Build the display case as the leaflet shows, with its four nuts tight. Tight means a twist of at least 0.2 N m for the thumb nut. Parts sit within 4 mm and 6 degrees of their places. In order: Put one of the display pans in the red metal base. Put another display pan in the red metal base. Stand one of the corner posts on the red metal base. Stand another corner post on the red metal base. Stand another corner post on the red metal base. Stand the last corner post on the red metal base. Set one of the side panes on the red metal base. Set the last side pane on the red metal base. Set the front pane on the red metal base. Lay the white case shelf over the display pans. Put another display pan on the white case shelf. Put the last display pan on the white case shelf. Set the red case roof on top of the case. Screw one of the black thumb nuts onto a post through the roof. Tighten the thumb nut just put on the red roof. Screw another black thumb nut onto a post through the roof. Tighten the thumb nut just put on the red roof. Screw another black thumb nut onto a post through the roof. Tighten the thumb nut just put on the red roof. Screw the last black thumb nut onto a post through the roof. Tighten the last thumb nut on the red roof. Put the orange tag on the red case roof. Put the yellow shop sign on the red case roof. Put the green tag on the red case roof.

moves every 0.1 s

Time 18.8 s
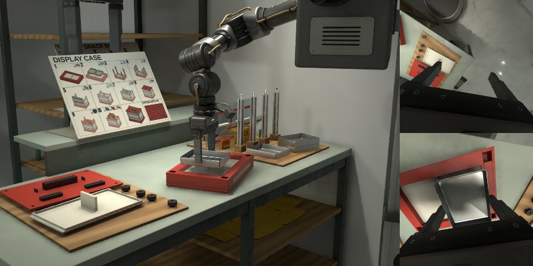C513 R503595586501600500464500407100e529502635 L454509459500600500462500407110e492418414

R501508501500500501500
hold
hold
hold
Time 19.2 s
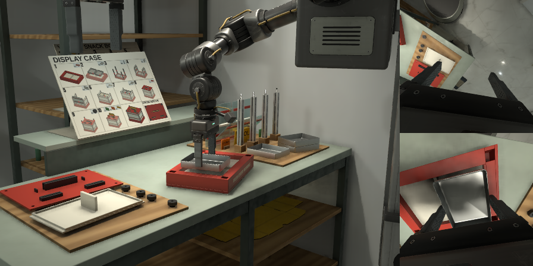C513 R503597586500600500464500407100e530503635 L454509459500600500462500407110e492418414

hold
R501501501
R501503500
R501506500
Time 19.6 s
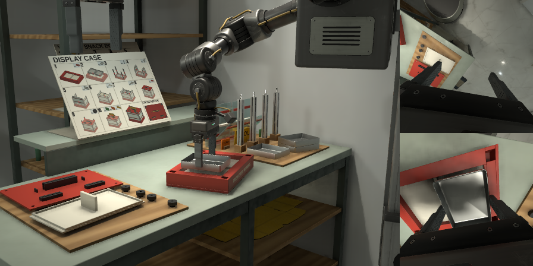C513 R503597586500600500464500407100e530504634 L454509459500600500462500407110e492418414

R501507499
R501508500
R501508500
R501507500
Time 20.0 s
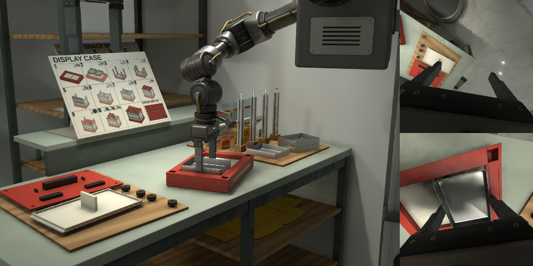C513 R503601586500600500464500407100e530506634 L454509459500600500462500407110e492418414

R501505499
hold
hold
hold
R500501500500499500514
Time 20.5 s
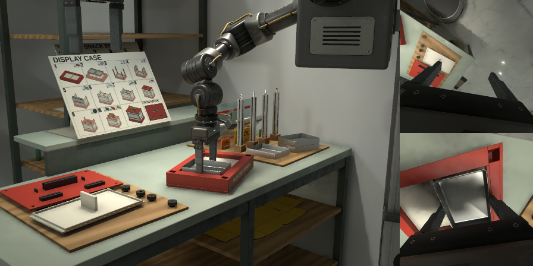C513 R504602586500600500463500407100e531507634 L454509459500600500462500407110e492418414

R500501500500499500507
hold
hold
hold
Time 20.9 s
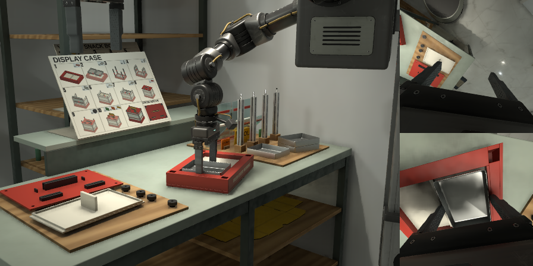C513 R504602586499600499464499407107e531507634 L454509459500600500462500407110e492418414

hold
hold
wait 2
R501495500
R501488500
